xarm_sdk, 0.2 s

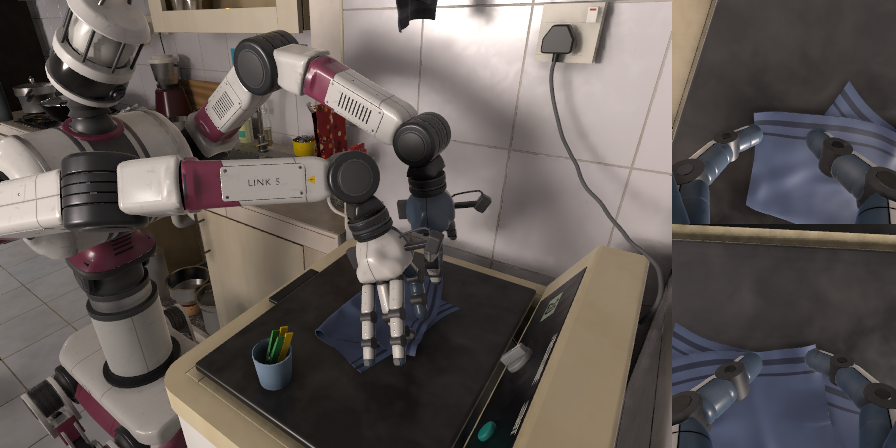R 771 104 43, 44 6 -89, 14 -99 0, 33, tips 0 -26 145, 23 102 129, 0 24 146, -23 102 129. L 738 254 42, 16 6 -99, 35 -94 0, 33, tips 0 27 145, 23 -100 131, 0 -24 147, -23 -100 131. Camera 988 -352 459, -55 70 -46, 80 60 -3
right.set_servo_cartesian([771.3, 104.4, 42.6, 179.9, -26.7, 8.2])
right.set_gripper_position(221)
right.move_thumb(0.0, -26.4, 144.5)
right.move_index(23.0, 102.4, 129.1)
right.move_middle(0.0, 24.1, 146.2)
right.move_ring(-23.0, 102.4, 129.2)
left.set_servo_cartesian([737.7, 253.9, 42.1, -179.9, -9.8, 20.4])
left.set_gripper_position(223)
left.move_thumb(0.0, 26.5, 144.7)
left.move_index(23.0, -100.5, 131.1)
left.move_middle(0.0, -24.3, 146.6)
left.move_ring(-23.0, -100.5, 131.1)

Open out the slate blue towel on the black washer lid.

right.set_servo_cartesian([771.3, 104.4, 38.6, 179.9, -26.7, 8.2])
right.set_gripper_position(222)
right.move_thumb(0.0, -26.2, 144.5)
right.move_index(23.0, 102.5, 129.1)
right.move_middle(0.0, 24.4, 146.3)
right.move_ring(-23.0, 102.1, 130.2)
left.set_servo_cartesian([737.7, 253.9, 38.1, -179.9, -9.8, 20.4])
left.set_gripper_position(224)
left.move_thumb(0.0, 26.4, 144.9)
left.move_index(23.0, -103.5, 128.1)
left.move_middle(0.0, -24.6, 146.7)
left.move_ring(-23.0, -103.5, 128.1)
